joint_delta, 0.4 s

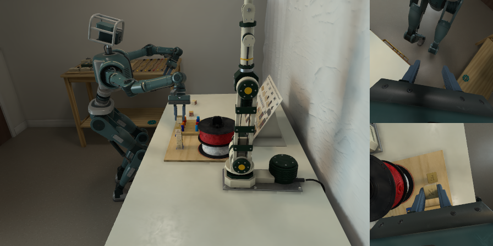R joints 86 69 -64 47 -127 101 74, 414 -722 170, -10 -33 -94, -97 24 1, 29. L joints 94 38 -91 84 -55 107 -113, 415 169 153, -55 -15 -82, -27 96 0, 56. Torso joints 301. Base. Camera 285 -2050 786, 10 89 -44, 99 -14 -6

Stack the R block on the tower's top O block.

R502489498422489458452473 B500500500
